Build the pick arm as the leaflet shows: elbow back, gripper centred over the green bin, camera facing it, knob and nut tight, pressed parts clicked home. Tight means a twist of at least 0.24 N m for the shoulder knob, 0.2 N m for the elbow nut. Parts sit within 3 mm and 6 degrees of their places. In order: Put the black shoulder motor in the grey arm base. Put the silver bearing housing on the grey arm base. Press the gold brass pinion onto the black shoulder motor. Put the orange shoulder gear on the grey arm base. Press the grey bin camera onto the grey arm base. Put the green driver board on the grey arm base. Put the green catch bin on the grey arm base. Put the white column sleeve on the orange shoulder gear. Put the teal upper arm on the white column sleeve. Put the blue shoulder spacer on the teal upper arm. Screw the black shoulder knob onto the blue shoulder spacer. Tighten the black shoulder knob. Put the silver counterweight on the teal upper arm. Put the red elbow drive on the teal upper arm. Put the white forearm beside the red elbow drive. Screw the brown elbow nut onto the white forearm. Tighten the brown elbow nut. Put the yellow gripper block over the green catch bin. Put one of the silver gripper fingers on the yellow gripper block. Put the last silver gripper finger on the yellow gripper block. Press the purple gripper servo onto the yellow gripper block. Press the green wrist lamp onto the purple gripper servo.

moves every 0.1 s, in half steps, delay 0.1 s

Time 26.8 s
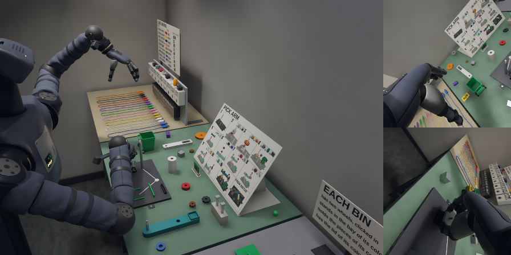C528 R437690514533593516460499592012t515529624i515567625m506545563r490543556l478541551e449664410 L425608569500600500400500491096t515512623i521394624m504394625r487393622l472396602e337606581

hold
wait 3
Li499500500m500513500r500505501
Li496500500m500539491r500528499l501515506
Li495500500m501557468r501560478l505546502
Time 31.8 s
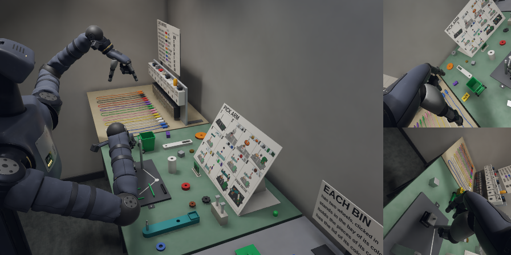C528 R437671513533593515462498593023t514521624i515574625m506543574r490541565l478540559e457650412 L425608569500600500400500491071t515512623i515395624m506457575r490460566l479461560e337606581

R524432420502528508500
R526446412502532508500
R530450409502534508500
R531450406502534508500
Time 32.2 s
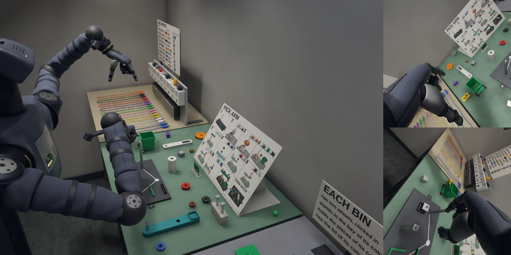C528 R442657495530595511483494598023t514521624i515574625m506543574r490540566l478540559e460647399 L425608569500600500400500491071t515512623i515395624m506457575r490460566l479461560e337606581

R531450406502534510500
R534452408502534510500l501499500
R534454408500534508500
R534456410500536508500
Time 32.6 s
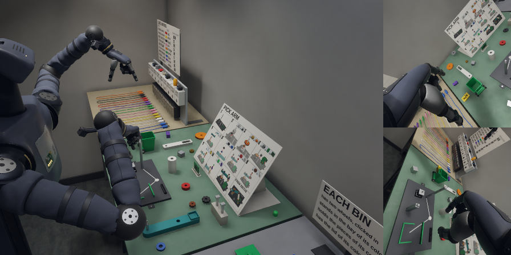C528 R449646475526596506509491599023t514521624i515574625m506543574r490540566l479539559e462643384 L425608569500600500400500492071t515512623i515395624m506457575r490460566l479461560e337606581

R535452412502536510500
R532448410502534510500
R528446409500534508500e495444417
R526448410500534508500e487434413
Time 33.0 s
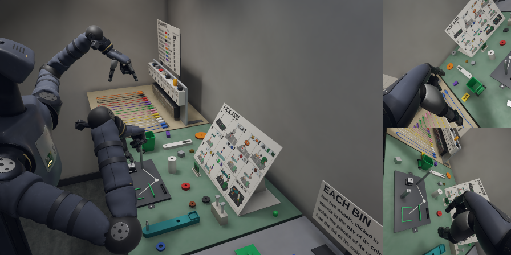C528 R455635455521598502535491593023t514521624i515574625m506543574r490540566l479539559e460635368 L425608569500600500400500491071t515512623i515395624m506457575r490460566l479461560e337606581

R527446407502534508500e474432408
R531446404502534510500e467448411
R530448402502534510500e456450412
R529452405502534510500e449450415
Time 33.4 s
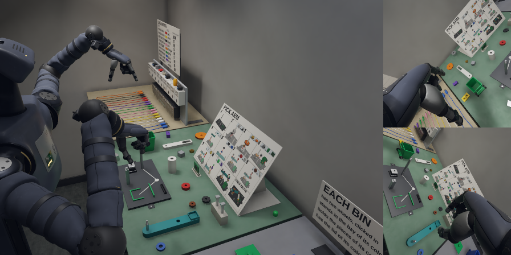C528 R461623434514599499558492581023t514521624i515574625m506543574r490540566l479539559e453622348 L425608569500600500400500492071t515512623i515395624m506457575r490460566l479461560e337606581

R528450409502534508500
R526450412502534508500e454468445
R528450411502534508500e450464446
R530452409502534508500e447460451
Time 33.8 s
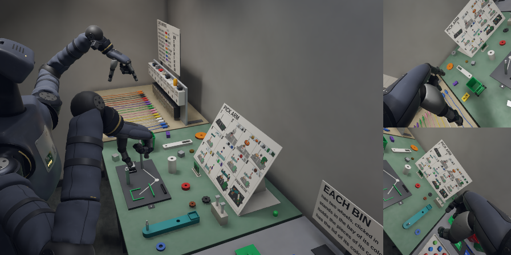C528 R467613414508600499578495563023t514521624i515574625m506543574r490540566l479539559e442614334 L425608569500600500400500491071t515512623i515395624m506457575r490460566l479461560e337606581

R529458407502534508500e448472455
R526472410502532508500e455482466
R521498431501526506500
R512518456501516504500
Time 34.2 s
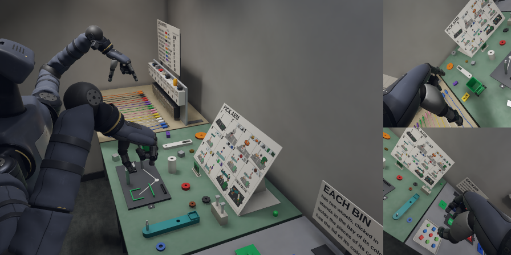C528 R472605394501600500591499542023t514521624i515574625m506543574r490540566l479539559e432610326 L425608569500600500400500491071t515512623i515395624m506457575r490460566l479461560e337606581

R506518480500508502500
hold
hold
hold
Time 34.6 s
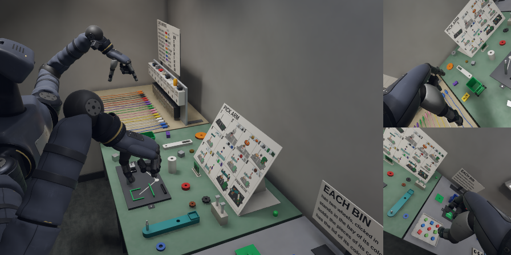C528 R473608390500600500593500537023t514521624i515574625m506543574r490540566l479539559e429611324 L425608569500600500400500491071t515512623i515395624m506457575r490460566l479461560e337606581

R500500500
hold
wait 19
L505498503500500498500
L514496509495498495500
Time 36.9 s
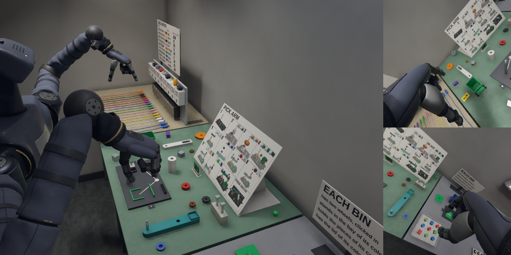C528 R473608390500600500593500537023t514521624i515574625m506543574r490540566l479539559e429611324 L425608569501600500400501491071t515512623i515395624m506457575r490460566l479461560e337606581

L528494516490496492500e523514509
L545492524487492489500e538522514
L562490535484490485500e547526516
L578490541479488482500
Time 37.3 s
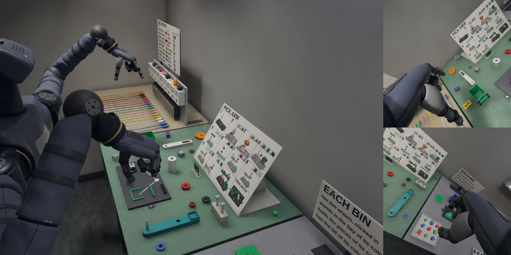C528 R473608390500600500593500537023t514521624i515574625m506543574r490540566l479539559e429612324 L435606574509599490401507486071t515512623i515395624m506457575r490460566l479461560e345610584

L591492544477486481500
L604496547475484481500e578530510
Re493496497 L616500546473484482500e586522506
L628506544474482484500e593520501
